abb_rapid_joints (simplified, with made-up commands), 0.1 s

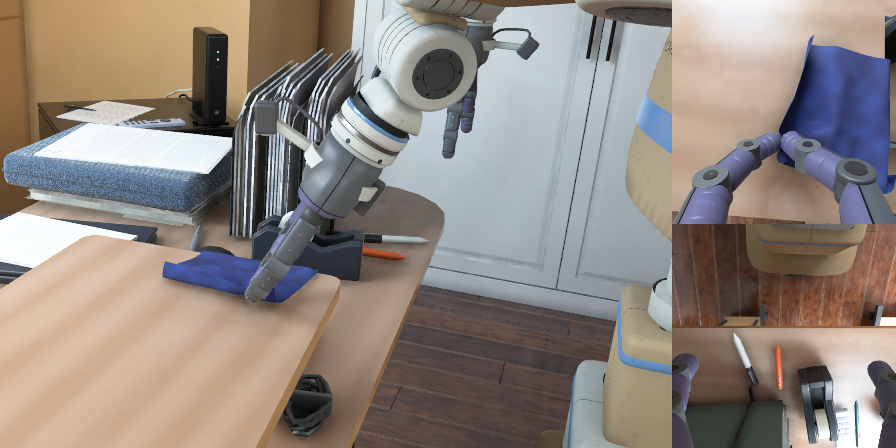R joints 121 4 -105 104 -70 25 100, 339 -72 951, 0 0 -100, 0 100 0, 126, tips 0 -74 146, 0 74 147. L joints 125 66 -125 125 -67 -20 -115, 428 411 917, 49 9 -87, 19 -98 0, 0, tips 0 6 148, 0 -9 149. Torso joints 450. Camera 193 1032 1222, 25 -90 -35, -95 -29 7
T_ROB_R: MoveAbsJ [121.3,3.8,-105.0,103.6,-70.3,25.4,100.4], v10, fine, tool0;
T_ROB_R: g_MoveTo 126.1;
T_ROB_R: Set_thumb [0.0,-74.4,146.1];
T_ROB_R: Set_index [0.0,73.6,146.7];
T_ROB_L: MoveAbsJ [124.5,65.7,-124.7,124.6,-66.7,-19.8,-114.8], v10, fine, tool0;
T_ROB_L: g_MoveTo 0.0;
T_ROB_L: Set_thumb [0.0,5.5,147.5];
T_ROB_L: Set_index [0.0,-8.7,148.8];
Set_torso [450.0];

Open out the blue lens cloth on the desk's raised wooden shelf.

T_ROB_L: MoveAbsJ [124.6,66.1,-124.7,124.4,-66.7,-19.7,-115.4], v20, fine, tool0;
T_ROB_L: Set_thumb [0.0,7.6,146.0];
T_ROB_L: Set_index [0.0,-6.7,146.3];
